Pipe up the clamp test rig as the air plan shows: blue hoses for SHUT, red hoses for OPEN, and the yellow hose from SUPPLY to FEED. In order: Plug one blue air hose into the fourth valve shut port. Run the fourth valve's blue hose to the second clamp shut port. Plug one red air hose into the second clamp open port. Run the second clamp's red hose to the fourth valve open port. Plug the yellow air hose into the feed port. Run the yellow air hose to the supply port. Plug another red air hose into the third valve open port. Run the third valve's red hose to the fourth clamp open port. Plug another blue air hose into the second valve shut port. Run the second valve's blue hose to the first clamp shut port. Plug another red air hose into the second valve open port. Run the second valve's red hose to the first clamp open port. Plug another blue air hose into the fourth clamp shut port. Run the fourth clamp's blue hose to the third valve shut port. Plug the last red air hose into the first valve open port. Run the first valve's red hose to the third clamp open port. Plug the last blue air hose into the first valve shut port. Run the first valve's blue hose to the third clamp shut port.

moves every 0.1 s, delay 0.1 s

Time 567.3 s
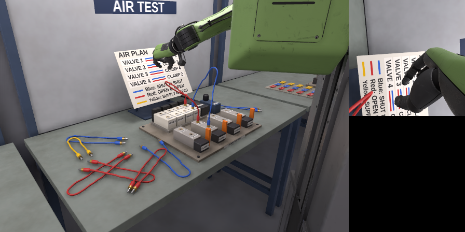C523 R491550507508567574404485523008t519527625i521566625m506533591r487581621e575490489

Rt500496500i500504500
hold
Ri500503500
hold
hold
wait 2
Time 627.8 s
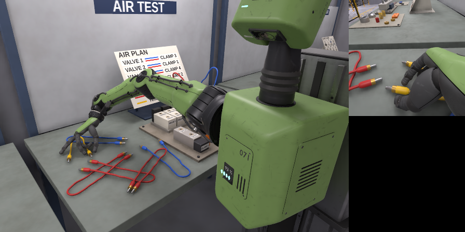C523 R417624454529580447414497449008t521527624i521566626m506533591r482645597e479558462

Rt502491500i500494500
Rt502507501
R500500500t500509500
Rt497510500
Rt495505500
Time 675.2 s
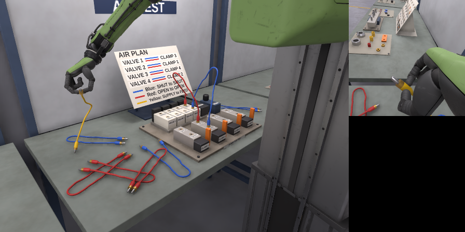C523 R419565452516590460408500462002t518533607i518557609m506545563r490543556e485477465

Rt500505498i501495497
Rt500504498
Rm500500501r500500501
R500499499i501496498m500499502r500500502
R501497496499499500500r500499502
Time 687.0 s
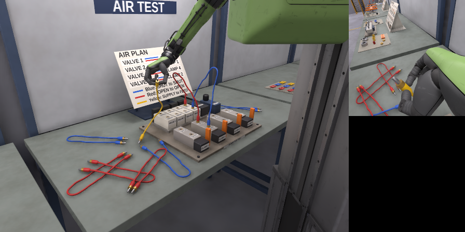C523 R484566485511576436401500484002t517533607i519557609m506544567r490542560e539481487

R500498500499500500500
hold
hold
hold
R500504499502500500500
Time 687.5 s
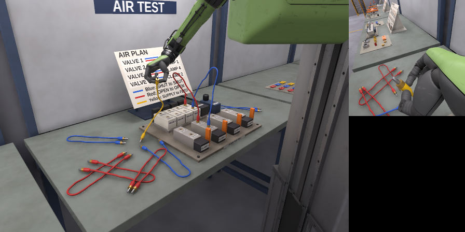C523 R484564485511574434401500483002t517533607i519557609m506544567r490542560e538481487

R499508497503501501500
R498512496504501501500
R498515495506502501500
R498516495507502501500
R497516495507503501500t501503499i501496497
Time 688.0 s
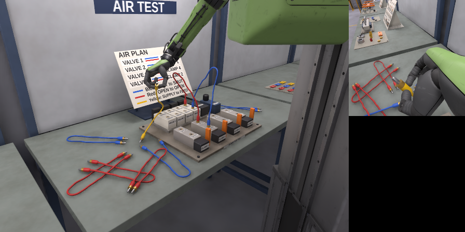C523 R483570483509579440401500486002t517533607i519557609m506544567r490542560e539481487

R496517494508503501500
R495516494508503501500
R495515494508503501500t500504498i500495497r500500499
R495514494507503501500i500496498m500500499
R496511494506503500500t500503498
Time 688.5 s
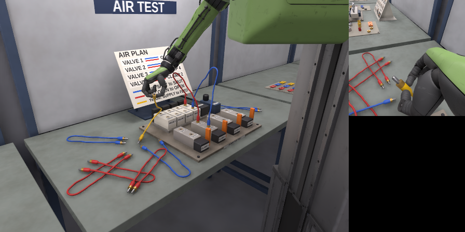C523 R480579480504587451400500491002t518533607i518557608m506544567r490542560e541483487

R497508495505503500500m500500501
R499504497m500500501r500500501
hold
R500500500501500500500
hold
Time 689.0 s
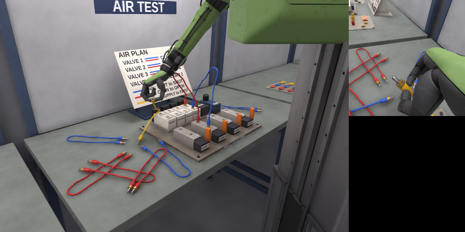C523 R479582479503590456400500494002t518533607i518557608m506544567r490542560e543483486

hold
R499503500502501500500
R498507500505502500500
R498510500507503500500
R498511501509505500500
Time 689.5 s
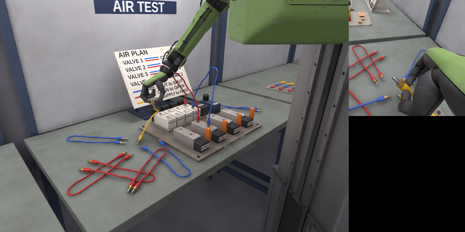C523 R479585479502592461400500496002t518533607i518557608m506544567r490542560e543484486

R499510501509505500500
R499509501509504499500
R500507501508504499500
R500505500506503499500
R500503500504502500500
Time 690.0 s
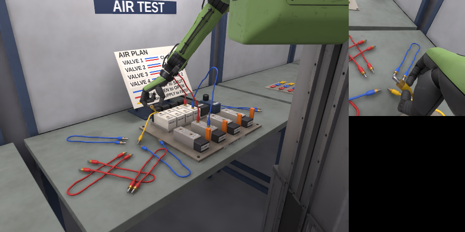C523 R478590480500597476400501505002t518533607i518557608m506544567r490542560e545485486

hold
R500500500500500500500
hold
hold
hold
R500505500e499505500
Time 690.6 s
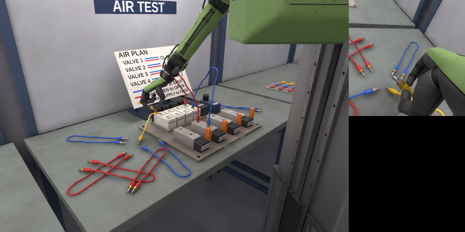C523 R478590480500598478400501506002t518533607i518557608m506544567r490542560e545485486

R500513500e499513500
R500521500e501521500
R499524500e502524500
R499522500e500522500
R499517500e498517500
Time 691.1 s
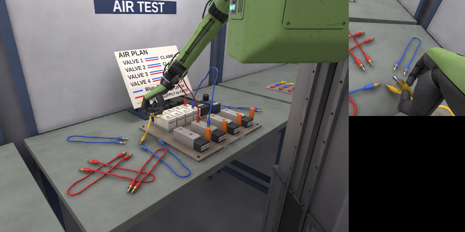C523 R479599480500598478400501506002t518533607i518557608m506544567r490542560e546493486

R499509500
R500502500
hold
hold
hold
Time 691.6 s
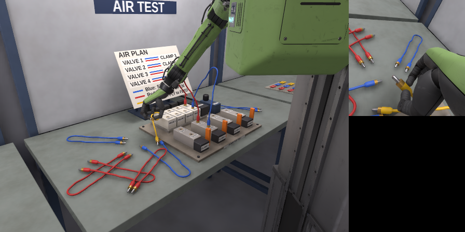C523 R478603480500598478400502506002t518533607i518557608m506544567r490542560e545498486

hold
hold
hold
hold
hold
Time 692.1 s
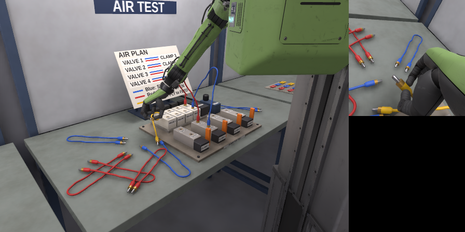C523 R478603480500598478400502506002t518533607i518557608m506544567r490542560e545498486

hold
hold
hold
hold
hold
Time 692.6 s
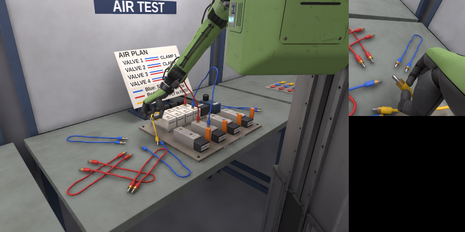C523 R478603480500598478400502506002t518533607i518557608m506544567r490542560e545498486

hold
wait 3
R500501499503499500500
R500502499505498501500
R500503498507497501500
R500504499509497501500
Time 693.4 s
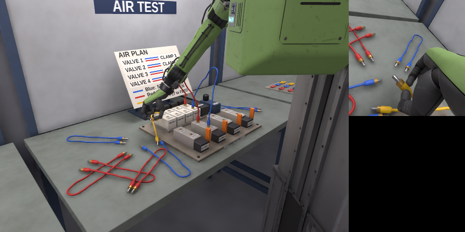C523 R478603480500598482400501504002t518533607i518557608m506544567r490542560e545498486

R501505500510498501500
R502505500510498501500
R502505500510498500500
R504506502510498500500
R505507502510497500500
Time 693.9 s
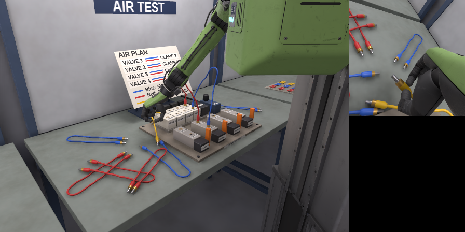C523 R479606481499600500400499500002t518533607i518557608m506544567r490542560e549501485

R506508501510497500500
R507509499509497500500
R508510497507497500500
R508511497505497500500
R508512498503498501500t498503499
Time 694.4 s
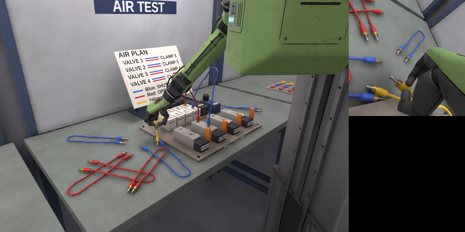C523 R482611482499599517400500494002t518533607i518557608m506544567r490542560e556509482

R509512500502500500500
R509512501502501500500
R508512501502501500500t501503499
R506512500503500500500t501502499i500498500
R504511500503500500500t501502500i500498501m500500507r500498506
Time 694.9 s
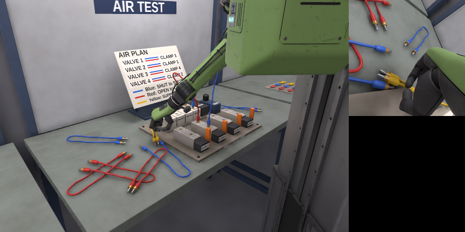C523 R487617482498598521400499494000t517536606i519553607m506544567r490542560e562517477

R502510500503500500500t500503501i500498501
R500506500502500500500t500503501
Rt500504500
Rt500502500
Rt500502498i500497498m500500499r500501499
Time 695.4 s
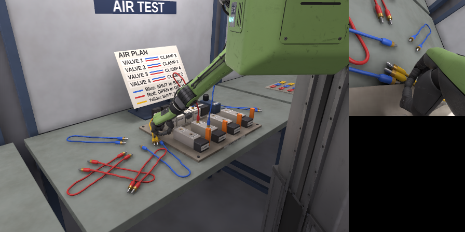C523 R488621482498597526400499494000t518540606i519552608m506544574r490540566e565523473

Rt501503498i501496498r500501498
Rt500499500i500501499r500500499
Rt500491501i499510500m500500501
Rt500487501i498516500r500500501
Rt500487501i498514500r500500501
hold
Rt500495500
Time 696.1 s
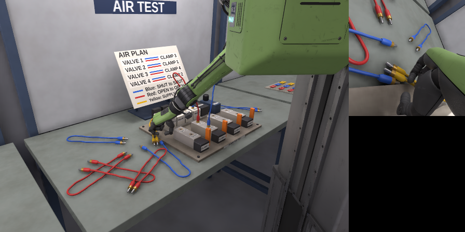C523 R488621482498597525400499494012t517528607i517567607m506544574r490540566e564523473

hold
R501500499t500497499
hold
Rt501497500
hold
Rt501497501
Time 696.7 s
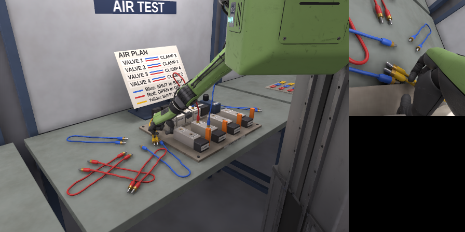C523 R488621482498597525400500493015t516526606i517568607m506544574r490540566e564522474

hold
Rt502497501
R500501499t502497501
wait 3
R500496499t502497500e501499498
R500488499e501491497
R500481498t502497500e501483498
R499477498e500479500
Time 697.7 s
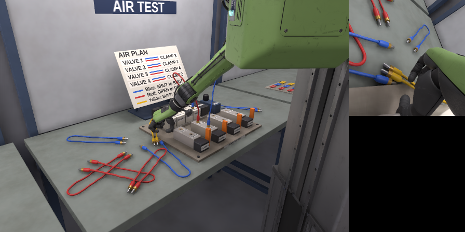C523 R488617482498597525400500493017t517524606i517568607m506544574r490540566e564519474

R499477499e499478500
R499481500t500502500e501483498
R500490500t499503500
hold
hold
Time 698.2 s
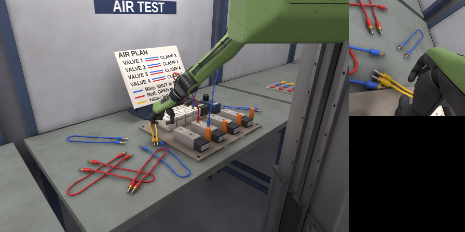C523 R488608482498597525400500494017t518524606i517568607m506544574r490540566e565510473

hold
hold
Rt501501501i501499501m500498500r500498500
Rt502504501r500500502
Rt502503501
Rt502503502i501499501m499498500r499500502
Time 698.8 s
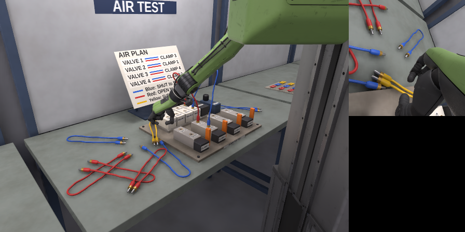C523 R488609482498597525400500494013t519527607i518567608m506542574r490539567e564510474

Rt502503502i501499501r499500502
Ri501498501
Rt502503501m500499500r499500502
Rt502502502r499500502
Rt502502502i501498501m500499501r500500502
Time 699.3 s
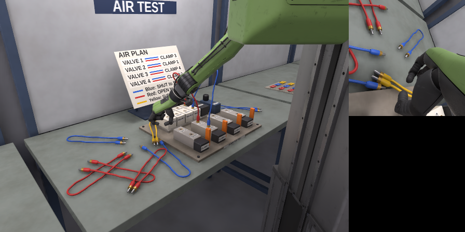C523 R488609482498597525400500494007t522531610i519565609m506540574r488540570e564510474

Rt502502502r500500502
Rt502502502r500500502
Ri501498501m500499501r500500502
Rt502502502r500501502
Rr500501502
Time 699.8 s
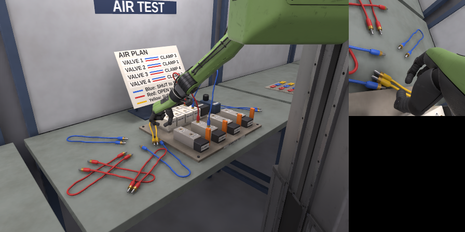C523 R488609482498597525400500494002t524534613i521563611m506539576r488540573e564510474

Rt502501502i501498501m500500501r500501502
Rt501502502r500501502
Rm500500501r500501502
Ri500498500m500499501r500501502
R500499500t496503503i499493501m500498504r500504509
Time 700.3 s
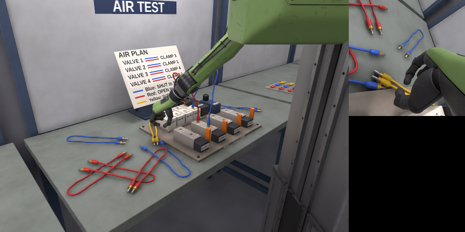C523 R488608482498597525400500494000t526536616i522561612m506538577r488541576e564510474

R499498501499501501500t494503504i499493501m500498504r500505509
R498497502t495501504i499493501m500498504r500505509
R497495503498502501500t497499503i500494501m500498505r500506509
R497493504496503502500t499498503i500497502m500498505r500507508
R496492505495503502500t499498502i500499502m500499505r500508508
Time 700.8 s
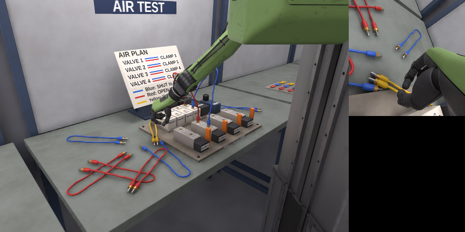C523 R487607483498597522400498496000t520537621i521551614m506535584r488548590e563508475

R494490506494503502500t500497502i500502503m500499505r500509508
R493489507492503501500t499496502i500503503m500499505r500509507
R492488508492504501500i500503504r499510507
R491487508492505501500i500503503r499511506
R492486508492505501500i500503503r499511505
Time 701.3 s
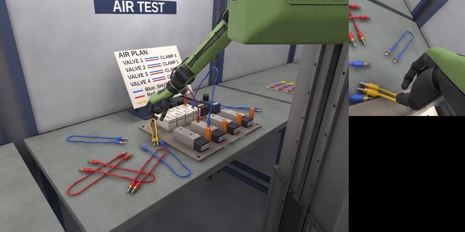C523 R483601486496599510400495503000t519532624i521554619m506533591r488563602e558500480

R493487508492505500500i500504503r500512505
R492488508492505500500i500504503r500513504
R492490507493504500500i500504503r499513503
R493491506494504499500i500505502r499514502
R495492505495504499500i500504502r499514501
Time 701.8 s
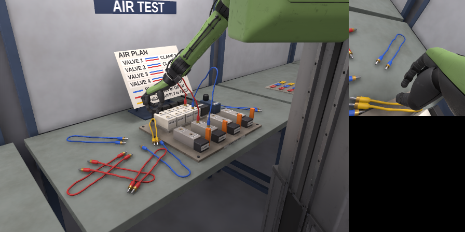C523 R479595490496600496401496513000t519532625i521560624m506533591r487583609e552492484

R495493504496503499500i500502501r499514500
R496494503496502499500r499514499
R497495503497502499500r499512499
R497496503497502499500r499509500
R497496502498502500500r500507500
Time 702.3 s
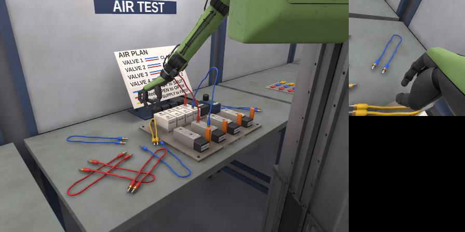C523 R477591492497599488402499518001t519532624i521563625m506533591r485604609e547487485

R498497501499501500500r500506500
Rr500506500
Rr500505501
Rr500505501
Rr499505500
R500504500r499505500e501504500
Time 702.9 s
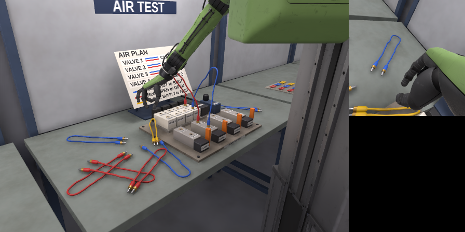C523 R476590492497599487402500519001t519532624i521563625m506533591r485616610e545486486

R500511500r499506499e501511500
R500519500r500505499e501519500
R500524500r500505499e503525499
R499528500r500505499e506529498
R499527500r500505499e505528498
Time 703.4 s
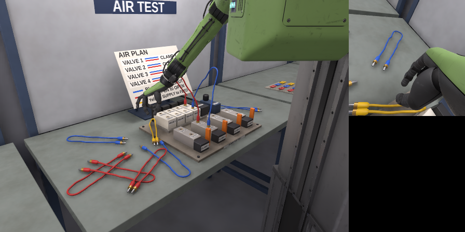C523 R477599492497599487402499520001t519532624i521563625m506533591r484624609e546494486

R498525500r500505499e502524499
R498524500r500505498e500522500
R498522500r499505498e498519501
R498516500r499505497e493513502
R499508500r499505498
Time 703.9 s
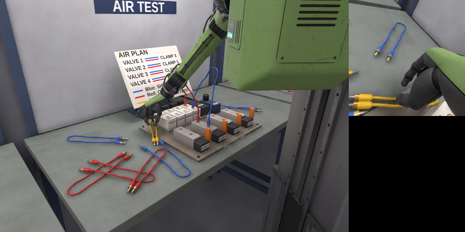C523 R477612492496599487402499520001t519532624i521563625m506533591r484633606e547507485

Rr500505497
R501499500r500504497
Rr500505496
hold
Rr500503498
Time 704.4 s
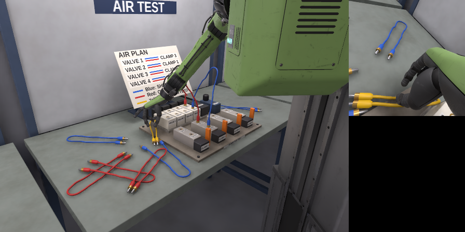C523 R476612492497599487402500519001t519532624i521563625m506533591r483641601e546508486

R500505500r500503497e499505500
R500512499e499512500
R500518499e499518500
R499518500e499518500
R499513500e499513500
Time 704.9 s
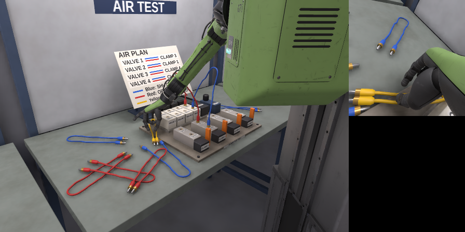C523 R477618492497599487402500519001t519532624i521563625m506533591r483644597e546513486

hold
hold
hold
Rt501500500
hold
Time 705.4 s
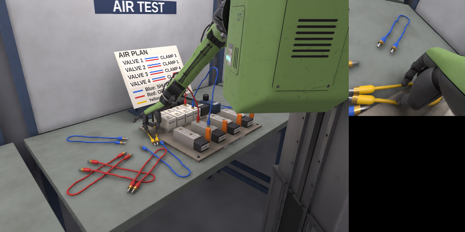C523 R476620492498599487402500519002t519531624i521563625m506533591r483644597e545515486

R501503499
R500505498501501502500
R499506495501501503500
R499506492
R497506490
R497507488500501502500
